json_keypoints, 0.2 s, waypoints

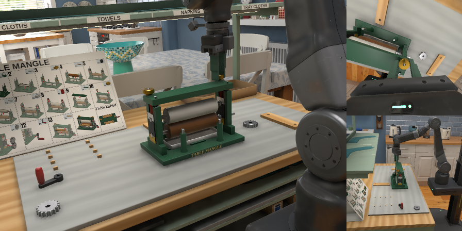R 530 -89 980, 0 0 -100, 42 -91 0, 29. Base. Camera -240 480 1184, 84 -44 -32, -49 -87 -7
{"arm": {"points": [530.5, -89.3, 1100.1, 520.2, -67.1, 980.1, 540.5, -111.4, 980.0]}, "base": [0.0, 0.0, 0.000]}

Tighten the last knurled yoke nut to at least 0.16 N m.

{"arm": {"points": [530.6, -88.8, 1100.4, 516.1, -59.6, 980.5, 544.4, -117.8, 980.4]}, "base": [0.2, -0.7, 0.000]}
